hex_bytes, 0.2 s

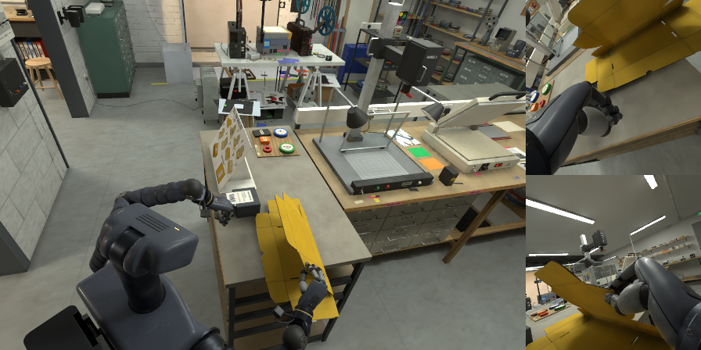R 215 850 562, -6 18 98, 72 -67 16, 0, tips 16 39 123, 21 51 125, 4 50 125, -12 49 121, -27 48 109. L -89 878 765, 0 100 0, -92 0 -38, 0, tips 14 -48 121, 22 -49 125, 7 -50 125, -12 -51 122, -27 -53 110. Base. Camera 1860, 5 63 77, 100 -8 0

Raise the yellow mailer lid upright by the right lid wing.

7EE7258027B07F76DFFFB7EE7FD809800800800800800800800800800800800800800800800800800800FF8800800800800800800800800800800800800800800800800800800
